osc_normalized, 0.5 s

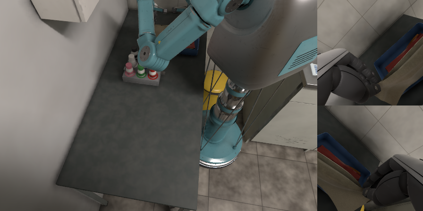R 340 113 234, -2 -2 -100, 80 -60 -1, 0, tips 15 48 122, 20 59 125, 5 60 123. L 444 272 235, 3 2 -100, -83 56 -1, 0, tips 19 -41 123, 22 -56 125, 5 -52 123. Base. Camera -395 655 885, 48 -24 -84, -45 -89 0

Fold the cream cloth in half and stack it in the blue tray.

[0.000, 0.000, 0.000, 0.000, 0.000, 0.000, 1.00, 0.000, 0.000, 0.000, 0.000, 0.000, 0.000, 0.000, 0.000, 0.000, 0.000, 0.000, 0.000, 0.000, 0.000, 0.000, 1.00, 0.000, 0.000, 0.000, 0.000, 0.000, 0.000, 0.000, 0.000, 0.000, 0.031, -0.025, -0.063]
